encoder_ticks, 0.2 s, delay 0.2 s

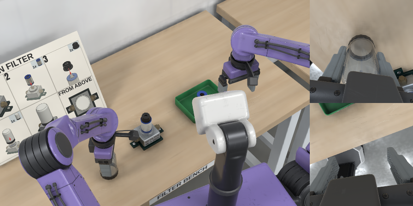R joints 163 44 23 108 -21 -92 57, 460 -297 203, 0 0 -100, 0 -100 0, 94. L joints 143 15 28 110 -24 -55 122, 464 138 63, 0 0 -100, 89 -46 0, 56. Torso joints 654. Base. Camera -369 321 1300, 61 -25 -75, -40 -92 -2
3898,2551,2308,3274,1808,1002,2692,94,3675,2219,2367,3302,1770,1417,3432,56,654,0,0,2048

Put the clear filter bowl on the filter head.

3898,2551,2308,3275,1807,1003,2692,94,3751,2215,2381,3275,1878,1315,3504,45,655,0,0,2048
